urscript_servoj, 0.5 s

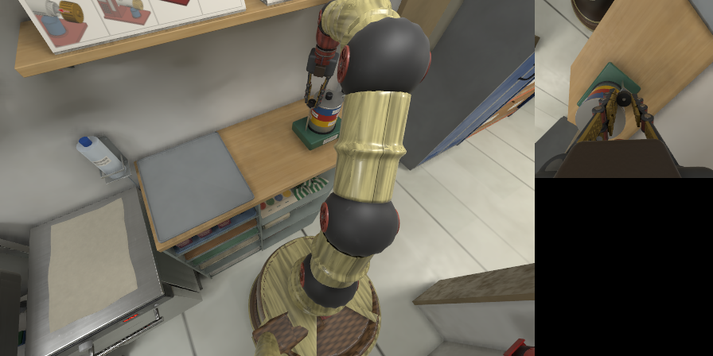R joints 31 15 20 75 2 68 -166, 580 -323 226, 5 0 -100, 72 70 4, 28. Torso joints 178. Base. Camera 38 156 775, 47 -24 -85, -46 -89 0
servoj([0.5445, 0.2574, 0.3442, 1.3122, 0.0292, 1.1820, -2.8958])
rq_move(201)
set_torso([0.178])
set_base([0.000, 0.000, 0.0000])

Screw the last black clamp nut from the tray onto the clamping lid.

servoj([0.5441, 0.2625, 0.3405, 1.3098, 0.0316, 1.1857, -1.7904])
rq_move(255)
